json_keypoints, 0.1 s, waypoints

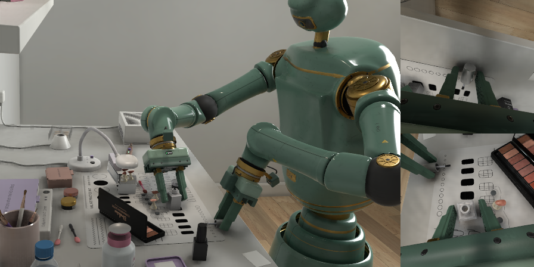R 560 143 773, -13 64 -76, 98 19 0, 41. L 466 250 758, 36 0 -93, 0 100 0, 31. Camera 824 1130 1243, -29 -91 -28, -96 27 10
{"right": {"points": [575.3, 66.2, 863.3, 530.1, 137.4, 772.5, 590.3, 149.3, 772.6]}, "left": {"points": [423.1, 249.5, 869.7, 466.1, 275.2, 757.6, 466.2, 223.8, 757.7]}}

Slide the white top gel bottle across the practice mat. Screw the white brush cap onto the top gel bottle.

{"right": {"points": [575.6, 66.3, 863.5, 550.8, 141.6, 772.9, 570.8, 145.6, 773.0]}, "left": {"points": [424.0, 250.1, 869.3, 466.8, 260.1, 757.1, 466.8, 239.6, 757.2]}}
